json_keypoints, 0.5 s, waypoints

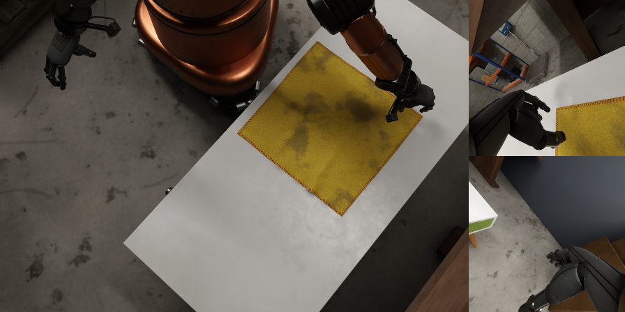R 488 82 715, 0 0 -100, 100 0 0, 81, tips 13 -10 103, 18 89 104, 3 90 105, -11 90 102. L -25 703 498, 1 -3 -100, 63 -77 2, 26, tips 13 -13 105, 13 -66 106, 5 -36 63, -8 -34 56. Camera 595 685 1678, -18 -20 -96, -66 75 -3
{"right": {"points": [487.9, 81.7, 834.7, 437.6, 81.7, 714.8, 538.2, 81.6, 714.7], "thumb": [12.5, -10.3, 103.3], "index": [17.8, 89.0, 104.3], "middle": [3.3, 89.6, 105.3], "ring": [-10.6, 89.9, 102.2]}, "left": {"points": [-26.1, 706.5, 617.7, -10.9, 685.7, 498.3, -40.0, 721.2, 497.2], "thumb": [12.6, -12.6, 104.7], "index": [12.7, -66.1, 105.6], "middle": [4.8, -36.3, 62.7], "ring": [-8.3, -33.7, 55.9]}}

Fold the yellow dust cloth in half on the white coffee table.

{"right": {"points": [488.2, 81.5, 834.6, 437.8, 81.5, 714.6, 538.4, 81.5, 714.5]}, "left": {"points": [-23.8, 712.4, 617.2, -6.8, 695.6, 497.4, -38.9, 727.9, 497.0], "thumb": [12.7, -12.6, 104.7], "index": [12.9, -65.4, 105.3], "middle": [4.8, -36.3, 62.3], "ring": [-8.3, -33.4, 55.4]}}
